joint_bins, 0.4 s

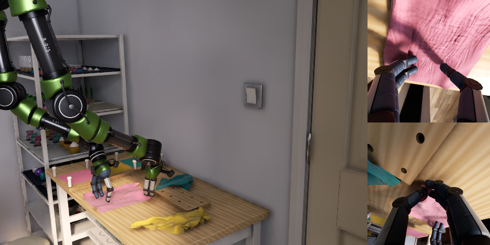R joints 4 7 54 63 -46 98, 494 -139 808, 0 26 -96, -75 -64 -18, 0, tips 0 -4 145, 12 0 145, -12 2 147. L joints -35 -3 68 -136 44 -76, 345 -26 799, 0 0 -100, 11 -99 0, 45, tips 0 32 145, 12 -31 147, -12 -30 147. Torso joints 839. Base. Camera -204 -1303 1383, 59 78 -21, 80 -60 -3

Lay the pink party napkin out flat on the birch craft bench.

128 128 128 128 128 128 1 128 128 128 128 128 128 128 128 128 128 128 128 128 128 128 78 128 130 129 128 127 129 128 127 129 128 128 128 128
